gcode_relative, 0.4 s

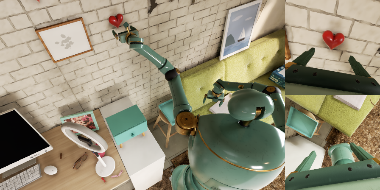R 491 46 527, 0 0 -100, 0 -100 0, 110. L 483 719 1078, 72 68 -7, 68 -73 -3, 110. Camera -406 286 1600, 60 23 -76, 29 -95 -6

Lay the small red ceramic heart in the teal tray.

T2 G91 G1 X2.7 Y9.5 Z16.1 A1.2 B-2.2 C1.0 S110.0
